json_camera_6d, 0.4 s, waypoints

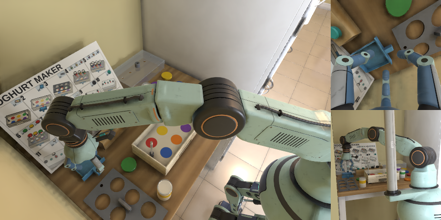R -248 174 661, -4 63 78, -9 77 -63, 56, tips 0 -37 147, 31 18 146, -31 18 146. Base. Camera 1527, 4 -63 -78
{"arm": {"position": [-0.248, 0.174, 0.661], "rotation": [0.995, 0.099, -0.027, -0.093, 0.771, -0.630], "gripper": 0.056, "thumb": [0.000, -0.037, 0.147], "index": [0.031, 0.018, 0.146], "middle": [-0.031, 0.018, 0.146]}, "base": [0.000, 0.000, 0.000]}

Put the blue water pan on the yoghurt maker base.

{"arm": {"position": [-0.249, 0.180, 0.670], "rotation": [0.994, 0.105, -0.030, -0.101, 0.770, -0.630], "gripper": 0.056, "thumb": [0.000, -0.037, 0.147], "index": [0.031, 0.018, 0.147], "middle": [-0.031, 0.018, 0.147]}, "base": [0.000, 0.000, 0.000]}
